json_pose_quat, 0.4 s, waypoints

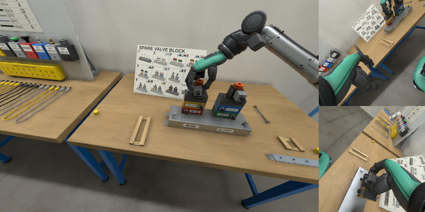R 530 -206 204, -7 -3 -100, 34 94 -5, 22, tips 14 31 123, 24 68 125, 7 69 125, -10 43 56, -22 42 51. L 269 330 302, -1 0 -100, -86 50 1, 55, tips 15 -12 124, 24 -81 125, 6 -82 126, -9 -40 66, -22 -39 59. Base. Camera 183 -10 429, 76 -10 -65, -11 -99 2
{"right": {"position": [0.530, -0.206, 0.204], "rotation": [0.033, -0.173, -0.984, 0.020], "gripper": 0.022, "thumb": [0.014, 0.031, 0.123], "index": [0.024, 0.068, 0.125], "middle": [0.007, 0.069, 0.125], "ring": [-0.010, 0.043, 0.056], "little": [-0.022, 0.042, 0.051]}, "left": {"position": [0.269, 0.330, 0.302], "rotation": [0.003, 0.498, -0.867, -0.002], "gripper": 0.055, "thumb": [0.015, -0.012, 0.124], "index": [0.024, -0.081, 0.125], "middle": [0.006, -0.082, 0.126], "ring": [-0.009, -0.040, 0.066], "little": [-0.022, -0.039, 0.059]}, "base": [0.000, 0.000, 0.000]}

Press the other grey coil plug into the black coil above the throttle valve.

{"right": {"position": [0.530, -0.206, 0.226], "gripper": 0.007, "thumb": [0.018, 0.064, 0.108], "index": [0.022, 0.051, 0.120], "middle": [0.005, 0.050, 0.117], "ring": [-0.011, 0.042, 0.056], "little": [-0.021, 0.042, 0.051]}, "left": {"position": [0.269, 0.329, 0.302], "thumb": [0.015, -0.011, 0.124], "middle": [0.006, -0.082, 0.125], "ring": [-0.009, -0.040, 0.065]}}
